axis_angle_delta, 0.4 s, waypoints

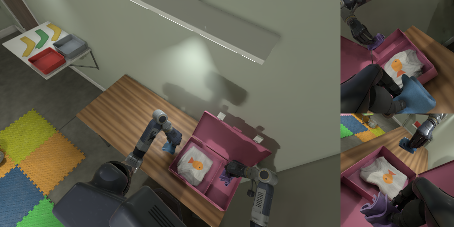R 486 -199 162, 0 0 -100, -3 100 0, 8, tips 15 27 126, 23 51 126, 3 50 127, -13 47 121, -28 49 109. L 435 162 163, 0 0 -100, 0 100 0, 9, tips 14 -27 125, 17 -50 125, 3 -51 127, -12 -48 122, -28 -49 109. Base. Camera 113 18 1161, 43 25 -87, 58 -81 6

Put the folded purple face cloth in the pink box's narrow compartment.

right position: 2.6 -2.4 -6.1; rotation: -0.01 -0.91 -0.42 5.4; gripper: 0.0; thumb: 0.2 3.0 -1.0; index: -0.4 -1.4 -0.6; middle: 0.2 -0.9 -0.5; ring: 0.0 0.0 0.0; little: 0.0 0.0 0.0
left position: 0.0 0.0 0.0; rotation: -0.30 -0.03 0.95 0.1; gripper: 0.0; thumb: 0.3 -2.8 -0.9; index: 0.3 1.4 -0.6; middle: 0.2 1.0 -0.5; ring: 0.0 0.1 0.0; little: 0.0 -0.1 0.0
base: 0.0 0.0 0.0
